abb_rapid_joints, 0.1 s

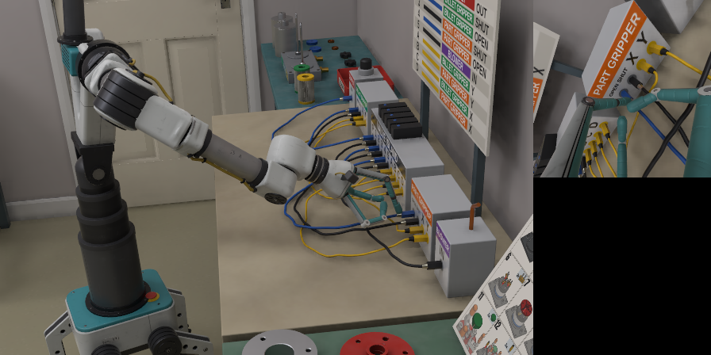R joints 44 109 -76 102 -33 -12 -41, 550 -692 70, 82 -28 -51, -48 17 -86, 17, tips 0 14 193, 13 7 146, -14 8 146. Torso joints 255. Base. Camera -252 -1905 877, 33 83 -45, 91 -40 -6
MoveAbsJ [43.8,108.9,-76.0,101.7,-33.0,-12.0,-41.1], vmax, fine, tool0;
g_MoveTo 17.3;
Set_thumb [0.0,14.0,193.1];
Set_index [13.2,7.5,145.6];
Set_middle [-13.8,8.0,146.3];
Set_torso [254.9];
Set_base [0.0,0.0,0.0];

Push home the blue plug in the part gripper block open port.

MoveAbsJ [44.0,107.7,-75.8,100.4,-33.3,-12.2,-41.3], vmax, fine, tool0;
g_MoveTo 15.5;
Set_thumb [0.0,-11.9,203.0];
Set_index [13.3,7.5,145.5];
Set_middle [-13.8,8.1,146.2];
Set_base [0.0,0.1,0.0];
